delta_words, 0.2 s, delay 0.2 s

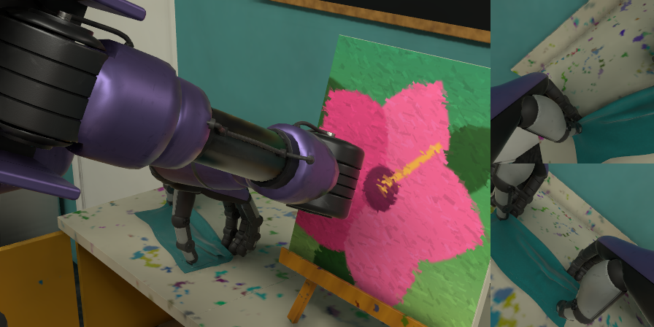R -88 798 1586, 1 100 1, 81 -1 59, 72, tips 27 30 217, 37 128 219, 7 128 219, -22 129 213, -48 132 191. L -181 783 1842, -16 98 -12, -79 -20 -58, 0, tips 26 -68 218, 37 -91 221, 7 -87 219, -22 -88 213, -48 -91 191. Camera 824, -1 36 93, 100 2 0

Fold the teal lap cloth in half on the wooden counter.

R left 4 down 2 near 3 tipaway 0 close 34t501528497i499487498m500493498r500494500l500494500 Lt502484495i499511497m500503498
